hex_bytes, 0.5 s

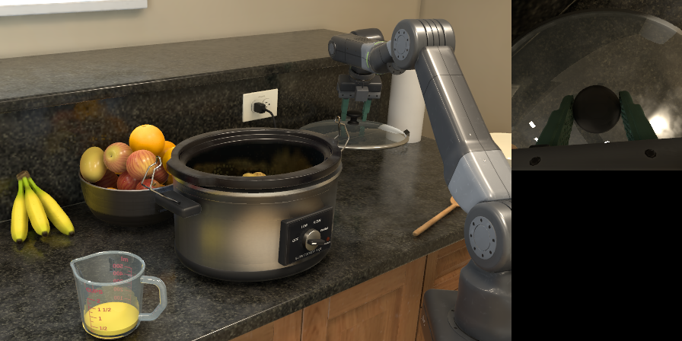R 288 489 1806, -2 94 34, 100 0 6, 46. Camera 1542, 1 34 94, 100 -3 0

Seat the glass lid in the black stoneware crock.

5B25C33058787FB6A0AC4
